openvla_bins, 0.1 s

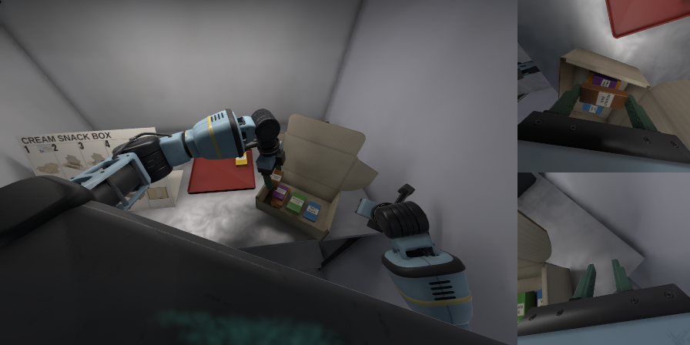R 368 130 573, 29 13 95, 87 37 -32, 30. L 55 16 615, 18 69 70, 40 -70 59, 79. Base. Head 18 50. Camera 603, 0 -64 -77

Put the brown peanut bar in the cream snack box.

128 128 128 128 128 128 70 146 135 123 128 131 129 170 128 128 128 128 128
